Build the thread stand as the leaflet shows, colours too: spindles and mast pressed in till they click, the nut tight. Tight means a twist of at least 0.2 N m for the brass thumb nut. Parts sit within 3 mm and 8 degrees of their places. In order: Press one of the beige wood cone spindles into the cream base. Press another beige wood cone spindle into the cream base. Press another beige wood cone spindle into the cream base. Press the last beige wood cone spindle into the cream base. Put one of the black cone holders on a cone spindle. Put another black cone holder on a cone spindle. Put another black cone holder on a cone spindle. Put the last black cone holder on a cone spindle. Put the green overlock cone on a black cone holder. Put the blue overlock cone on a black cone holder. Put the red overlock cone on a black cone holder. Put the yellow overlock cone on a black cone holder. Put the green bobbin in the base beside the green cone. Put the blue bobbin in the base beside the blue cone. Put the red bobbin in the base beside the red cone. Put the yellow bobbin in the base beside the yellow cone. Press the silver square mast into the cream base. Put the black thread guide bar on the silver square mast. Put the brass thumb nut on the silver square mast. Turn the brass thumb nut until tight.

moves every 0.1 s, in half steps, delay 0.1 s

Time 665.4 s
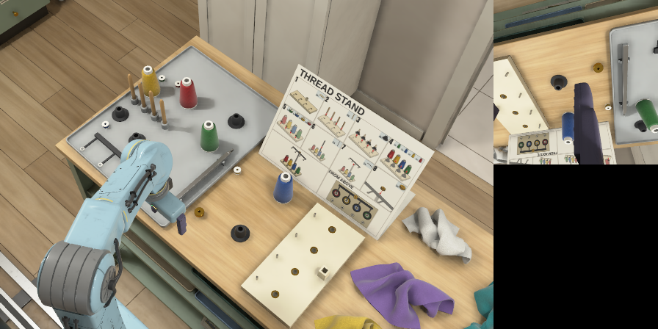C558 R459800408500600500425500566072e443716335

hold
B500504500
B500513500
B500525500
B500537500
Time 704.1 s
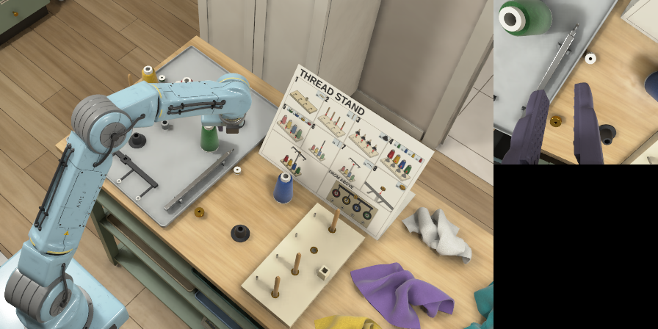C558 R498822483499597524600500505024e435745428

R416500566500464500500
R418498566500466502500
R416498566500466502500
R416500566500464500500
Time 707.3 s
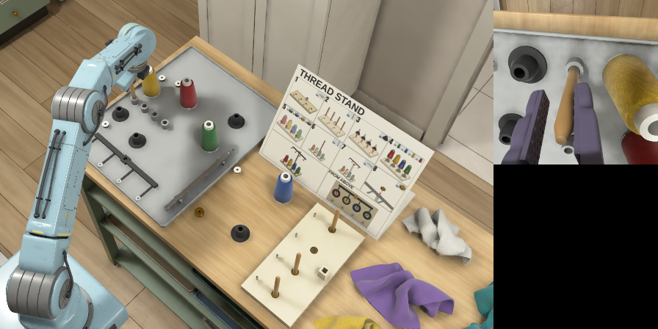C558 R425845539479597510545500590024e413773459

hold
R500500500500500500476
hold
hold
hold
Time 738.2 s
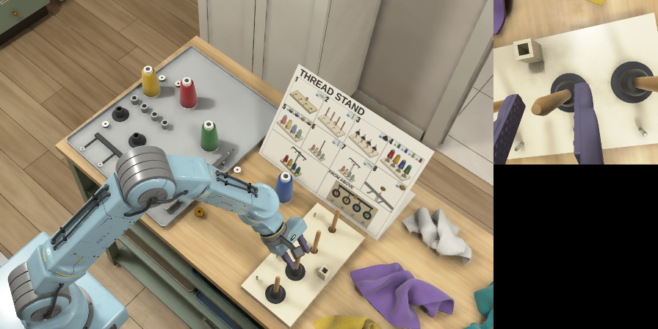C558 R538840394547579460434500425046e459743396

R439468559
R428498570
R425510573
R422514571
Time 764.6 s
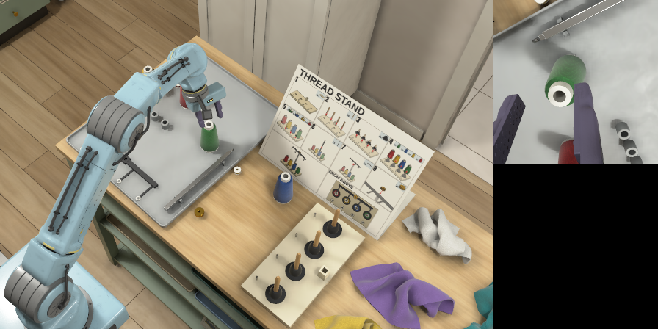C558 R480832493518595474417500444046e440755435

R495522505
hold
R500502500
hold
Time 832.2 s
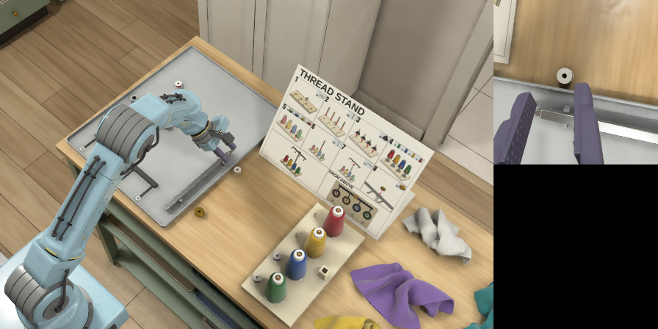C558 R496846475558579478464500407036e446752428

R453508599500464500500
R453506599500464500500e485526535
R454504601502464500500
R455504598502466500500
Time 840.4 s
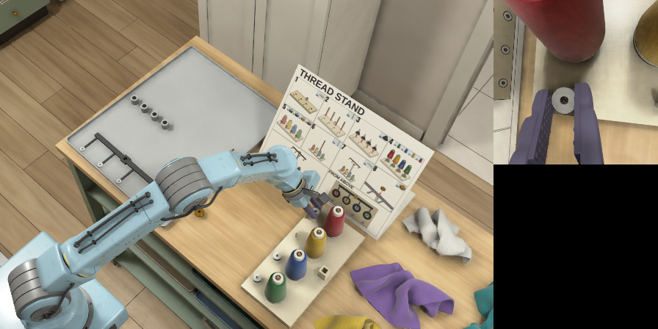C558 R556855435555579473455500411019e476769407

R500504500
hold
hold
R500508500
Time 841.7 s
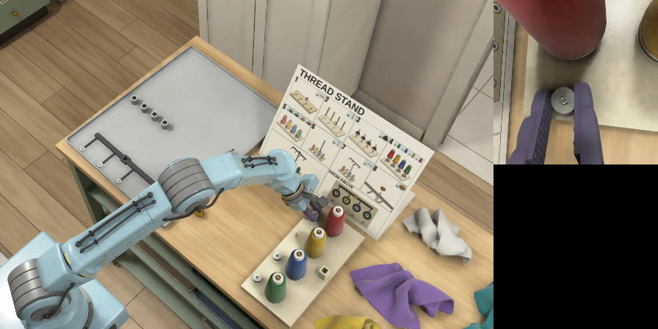C558 R556860435555579473455500411024e477771408

hold
hold
hold
R500492498
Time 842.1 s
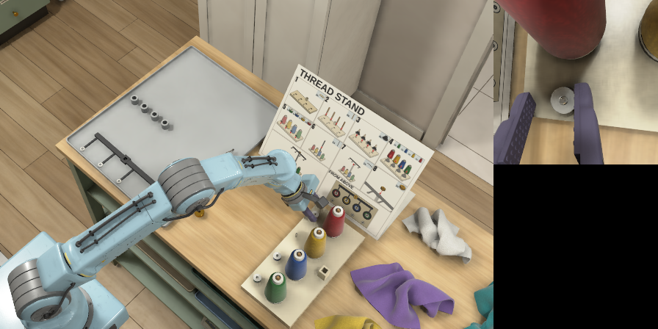C558 R556860435555579473455500411036e477771408

R497480494
R495470497e494480487
R492468503e492480489
R480472515500502502500
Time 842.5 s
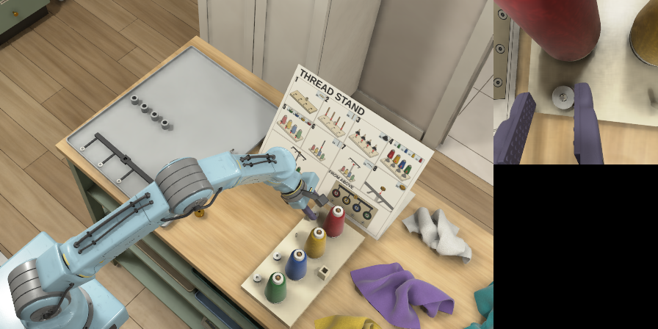C558 R555855435555579473455500410036e476768406

R460480529501506504500
R441490546503508506500
R422498557503512508500
R411500563503514508500
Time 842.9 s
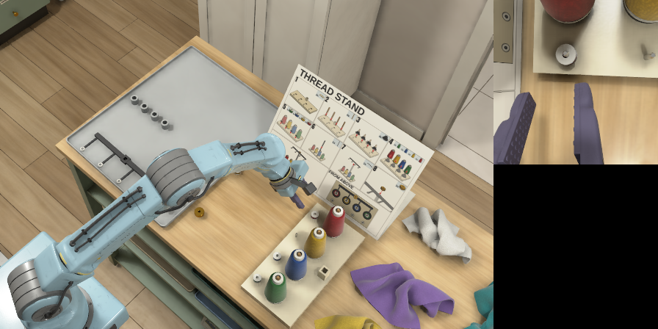C558 R545851442551581471451500413036e472764409

R409500563505512507500
R411502563505512507500e473492531
R409506565503514508500e475498534
R413504565503514508500
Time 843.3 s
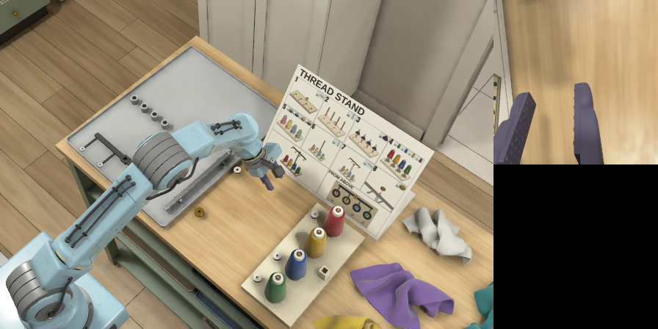C558 R525852456544585470443500418036e465761417

R415504562505512507500
R427504552505510505500
R440504544503508504500
R460506531503506504500
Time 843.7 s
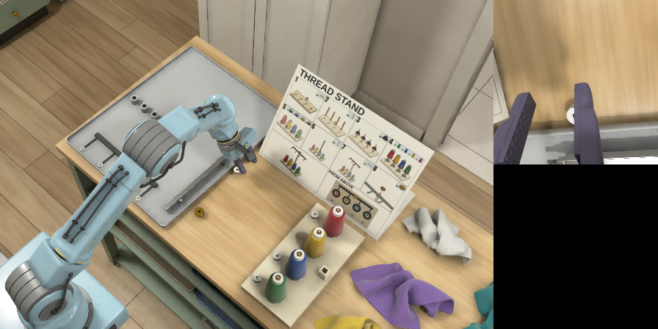C558 R508852469537587469436500423036e459761424

R475514520
R485520510500502502500
R493524505
R500520500
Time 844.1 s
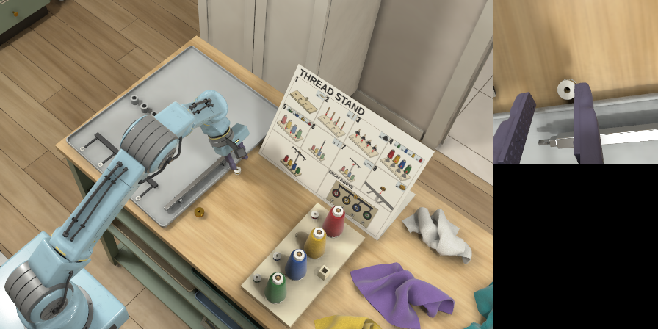C558 R502856473535588469434499425036e457762428

R502510500
hold
hold
hold
R500518500
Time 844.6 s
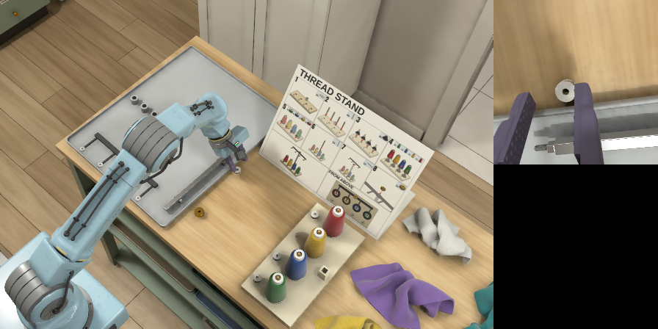C558 R502858473535588469434500425036e457764429

R500534500
R502536502
R503524504
R500512502
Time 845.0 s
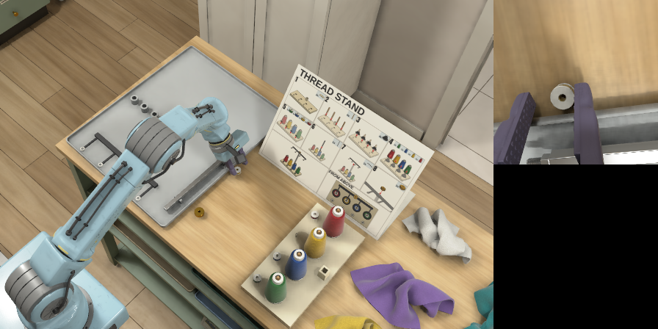C558 R503863473535588469434499425036e458767431

hold
R500500500
hold
R500500500500500500464
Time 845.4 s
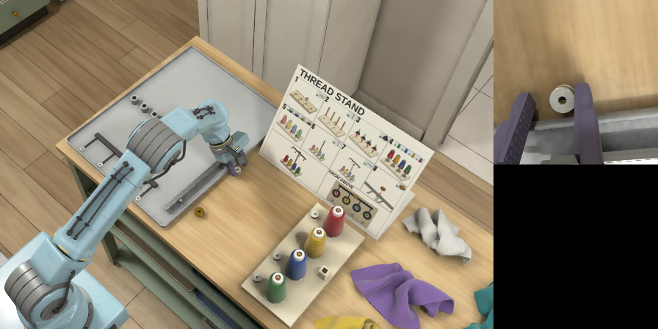C558 R503865473535588469434499425036e459768431

hold
hold
hold
hold
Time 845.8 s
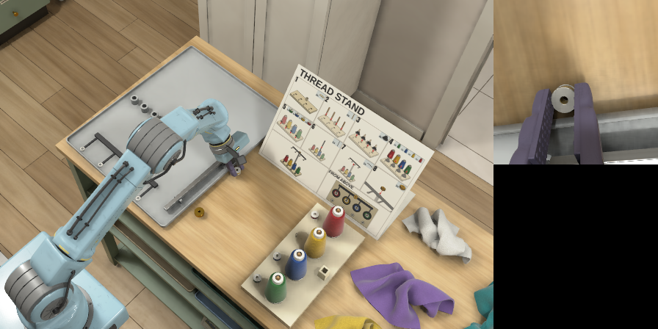C558 R503865473535588469434500425019e459768431

hold
R500498500
R500482500
R500468500e498482486
R498466500
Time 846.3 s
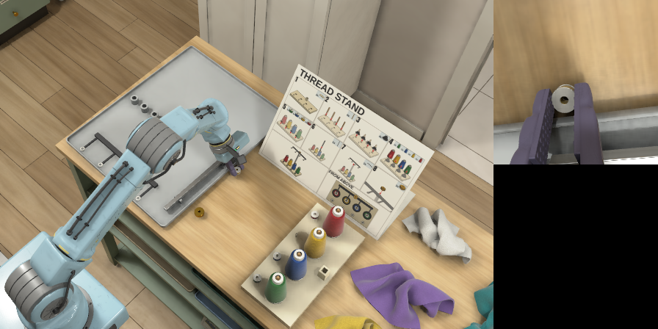C558 R503863473535588469434499425019e458767431

R500478498
R500486500
R500496500
hold
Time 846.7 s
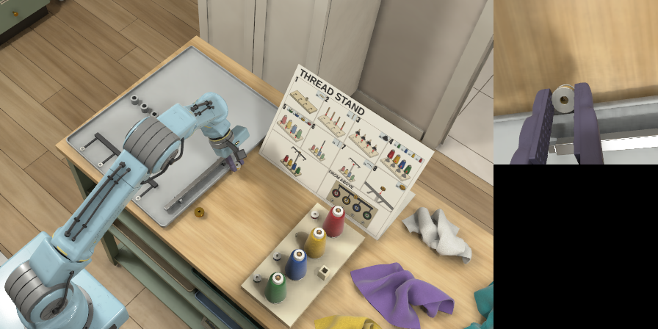C558 R503858473535588469434500425019e458764429

hold
R512492484500502500500
R525484466500506500500
R542484445502508500500
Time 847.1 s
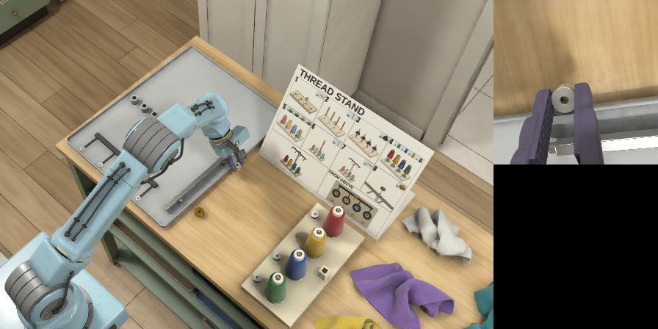C558 R503857472535588468434499425019e458764428

R553490429500510500500
R558492420500512500500
R558492422500512500500
R558490422500512500500e527494451
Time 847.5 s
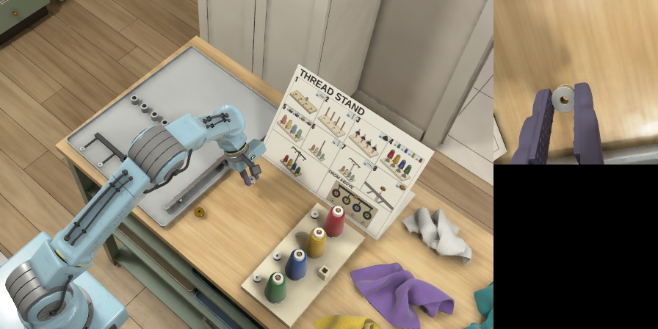C558 R514855457533588466428500430019e462761420

R558490422500510500500e527496451
R556492420500510500500e525496453
R556492420500512500500e523498456
R556492422500512500500e522502458
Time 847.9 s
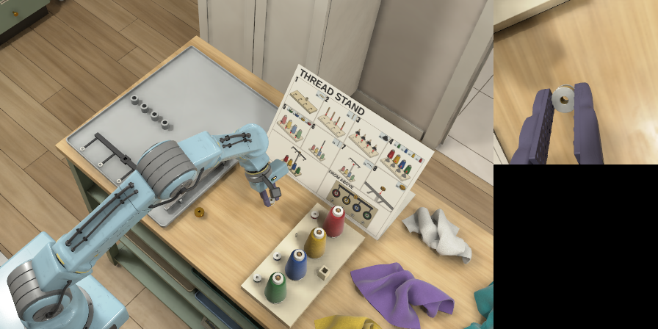C558 R527853440529588464423500437019e468759409

R553492427500510500500e520504460
R546494434500508498500e519506467
R536500450500506498500
R520510472500504500500
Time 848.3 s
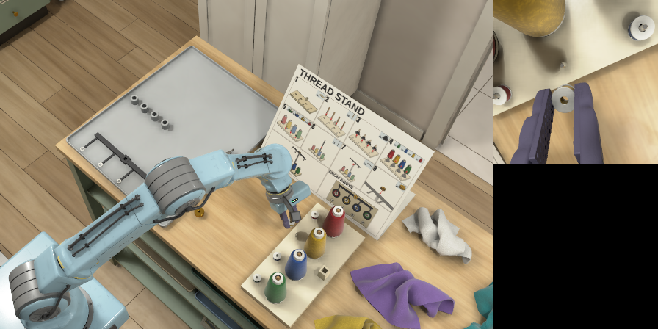C558 R539851424527588462418500443019e473760400

R509518491
hold
R500504500
hold
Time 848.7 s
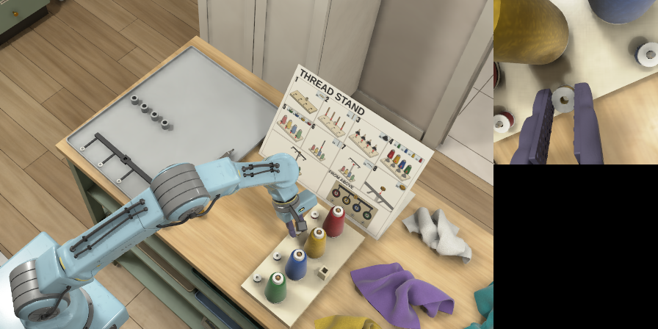C558 R541854420526588461417500444019e475762399

hold
R500504502498500500500
R500510502
R500512502
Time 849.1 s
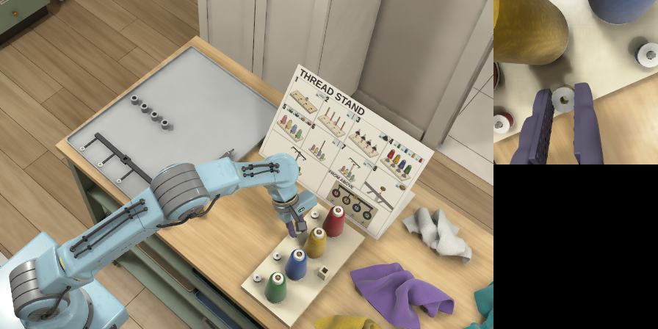C558 R541854420526588461417500444019e475763399

R500508500
R500506500
R500506500
R500504500
